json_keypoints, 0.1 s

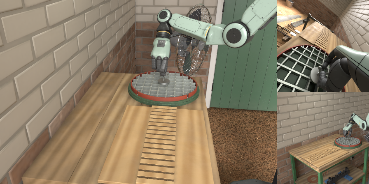R 489 -314 70, 0 0 -100, 44 90 0, 1, tips 23 42 129, 24 70 130, 8 54 76, -13 52 68. Base. Camera 776 733 514, -14 -88 -44, -99 16 -1
{"arm": {"points": [489.5, -313.8, 190.0, 484.3, -323.3, 70.0, 493.6, -304.2, 69.9], "thumb": [22.6, 41.9, 128.5], "index": [24.4, 70.4, 130.4], "middle": [8.0, 54.0, 76.0], "ring": [-13.4, 51.6, 67.6]}, "base": [0.0, 0.0, 0.000]}

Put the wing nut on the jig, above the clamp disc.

{"arm": {"points": [489.3, -314.9, 186.8, 484.4, -323.9, 66.8, 493.2, -305.9, 66.8], "thumb": [23.1, 46.1, 126.4], "index": [25.2, 66.2, 128.5], "middle": [7.9, 54.1, 76.3], "ring": [-13.4, 51.5, 68.1]}}
